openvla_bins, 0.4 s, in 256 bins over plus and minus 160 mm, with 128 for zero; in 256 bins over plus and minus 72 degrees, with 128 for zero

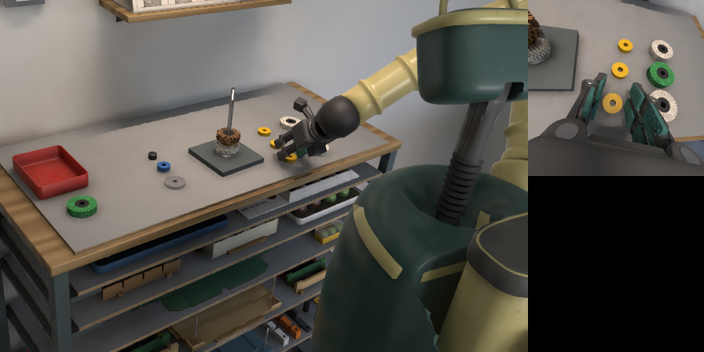R 65 -69 1505, -41 24 88, 88 -14 44, 41. Camera 756, 12 -85 -52

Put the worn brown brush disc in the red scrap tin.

129 124 125 128 128 128 114
